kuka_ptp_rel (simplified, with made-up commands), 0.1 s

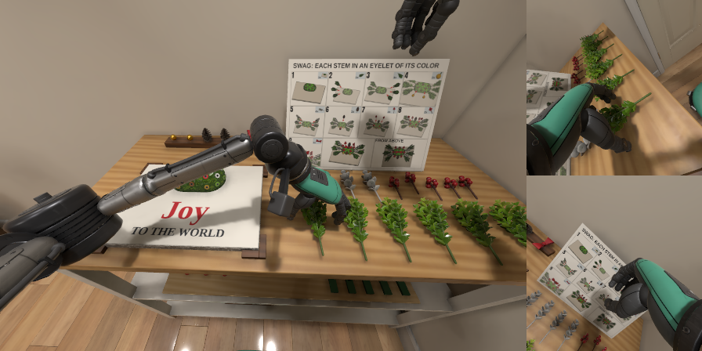R joints 108 45 -44 90 68 -101 24, 600 -241 1121, 9 2 -100, 98 16 9, 22, tips 15 29 125, 21 65 125, 4 66 125, -12 66 122, -28 68 109. L joints 82 22 -67 108 77 -72 -14, 435 -101 831, 5 0 -100, 2 100 0, 86, tips 15 4 125, 24 -97 125, 6 -97 125, -10 -40 65, -22 -39 60. Torso joints 131. Base. Head 2 28. Camera 214 3 1168, 72 3 -69, 3 -100 -1

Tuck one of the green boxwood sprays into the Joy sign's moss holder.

R: PTP_REL {A1 0.00, A2 -0.05, A3 -0.03, A4 -0.12, A5 -0.03, A6 0.04, A7 -0.06}
L: PTP_REL {A1 -0.16, A2 0.02, A3 -0.13, A4 -0.05, A5 -0.14, A6 0.16, A7 -0.08}
L: GRIP(85.5)
